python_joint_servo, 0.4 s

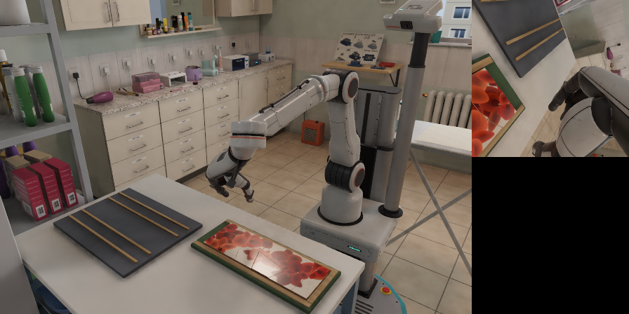R joints 9 11 92 -75 117 31, 473 -190 126, -47 7 -88, 5 -99 -11, 42, tips 21 23 176, 21 110 178, 9 62 106, -14 57 94, -30 56 85. Torso joints 359. Base. Camera 1244 387 686, -73 -55 -41, -59 81 -2
arm.servo_j([0.154, 0.184, 1.600, -1.312, 2.040, 0.539])
arm.gripper.move(0.042)
arm.move_thumb(0.021, 0.023, 0.176)
arm.move_index(0.021, 0.110, 0.178)
arm.move_middle(0.009, 0.062, 0.106)
arm.move_ring(-0.014, 0.057, 0.094)
arm.move_little(-0.030, 0.056, 0.085)
torso.move(0.359)
base.move(0.000, 0.000, 0.000)

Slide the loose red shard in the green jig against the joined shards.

arm.servo_j([0.090, -0.010, 1.829, -1.459, 2.067, 0.468])
arm.gripper.move(0.079)
arm.move_thumb(0.021, -0.004, 0.176)
arm.move_index(0.021, 0.136, 0.178)
arm.move_middle(0.009, 0.062, 0.105)
